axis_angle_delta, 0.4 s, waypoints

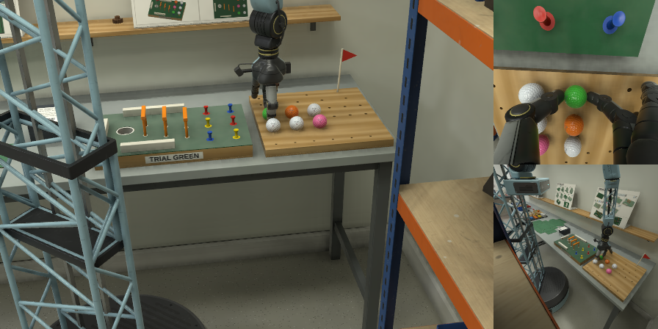R 626 -147 28, 0 0 -100, 78 63 0, 38, tips 0 -32 176, 30 116 164, 0 29 178, -30 118 162. Base. Camera -860 -1033 832, 73 48 -50, 53 -85 -3

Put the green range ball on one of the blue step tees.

position: -0.1 0.0 0.9; gripper: 2.3; thumb: 0.0 0.8 -0.2; index: 0.0 -1.3 0.8; middle: 0.0 -1.3 -0.3; ring: 0.0 -1.3 0.9
base: 0.0 0.0 0.0
